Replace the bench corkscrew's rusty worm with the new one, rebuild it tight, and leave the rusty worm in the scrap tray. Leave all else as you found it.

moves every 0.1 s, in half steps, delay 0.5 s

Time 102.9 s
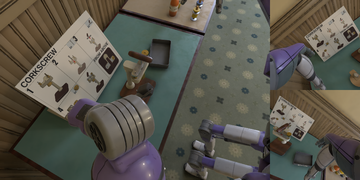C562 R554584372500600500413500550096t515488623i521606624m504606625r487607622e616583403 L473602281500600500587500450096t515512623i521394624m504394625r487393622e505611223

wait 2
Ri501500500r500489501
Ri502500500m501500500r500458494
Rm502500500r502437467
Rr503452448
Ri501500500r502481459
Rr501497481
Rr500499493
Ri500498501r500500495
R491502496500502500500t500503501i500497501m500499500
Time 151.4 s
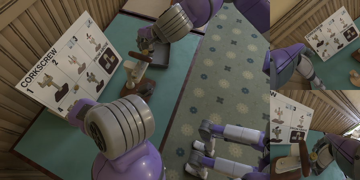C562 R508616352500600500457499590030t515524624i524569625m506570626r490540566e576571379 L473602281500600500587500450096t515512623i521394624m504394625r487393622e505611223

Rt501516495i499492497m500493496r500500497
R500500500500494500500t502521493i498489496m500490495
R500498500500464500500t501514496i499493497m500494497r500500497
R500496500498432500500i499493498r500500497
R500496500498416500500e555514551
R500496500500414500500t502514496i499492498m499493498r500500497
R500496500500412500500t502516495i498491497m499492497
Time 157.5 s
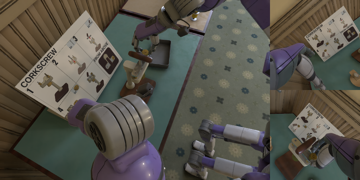C562 R508615353500600500401500515022t515528624i524566626m506565626r490541557e593578394 L473602281500600500587500450096t515512623i521394624m504394625r487393622e505611223

R500502500500506500500i499500500r500500504
R500502500500536500500
R500502500500568500500r500500501
R500502498500582500500r500500501e455464458
R499502498502588500500
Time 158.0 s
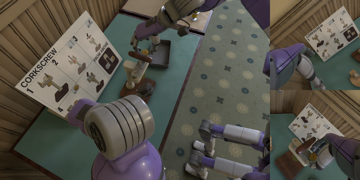C562 R508615353500600500401500515034t515522624i524571626m506572625r490540562e593578394 L473602281500600500587500450096t515512623i521394624m504394625r487393622e505611223

R498502500502586499500
R500504500500580498500
R500502500500550500500
R500500500502518500500
hold
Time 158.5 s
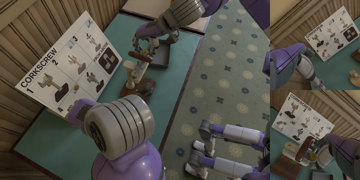C562 R508616353500600499421500561034t515522624i523571626m506571626r490540566e584572387 L473602281500600500587500450096t515512623i521394624m504394625r487393622e505611223

Rt500502500i500496500m500496500
Rt500505500i500494500m500494500
Ri500494499m500494499
Rt500504500i500494499m500494499
Rt500504500i500495500m500495500
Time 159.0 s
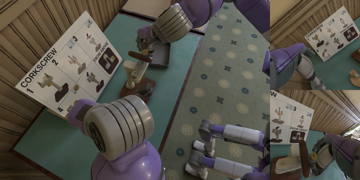C562 R508616353500600500457500590034t515522624i523571626m506571626r490540566e577570379 L473602281500600500587500450096t515512623i521394624m504394625r487393622e505611223

Rt500504500i500501500m500496500
Rt500503499i500498499m500499499
Rt501511497i499494498m500496498r500500498
Rt501514496i499492498m500494497r500500497
Rr500500497
